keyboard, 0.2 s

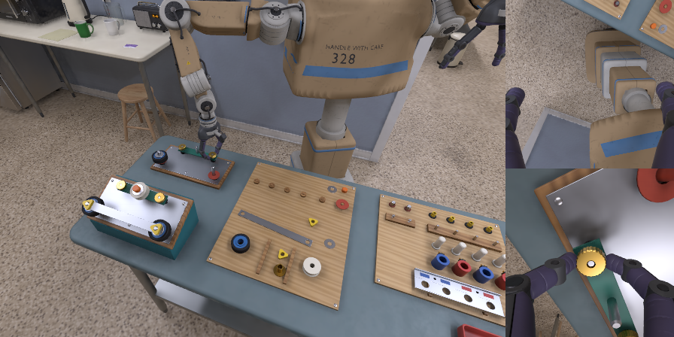R -156 721 794, 0 100 0, -72 0 -70, 24, tips 0 -19 145, 0 21 146. L 574 312 702, 0 100 0, -99 0 -11, 126, tips 0 75 146, 0 -74 147. Base. Camera 1653, 0 71 70, 100 0 0

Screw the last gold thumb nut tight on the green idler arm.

R> z2 thumb 0 -10 2 index 0 15 4
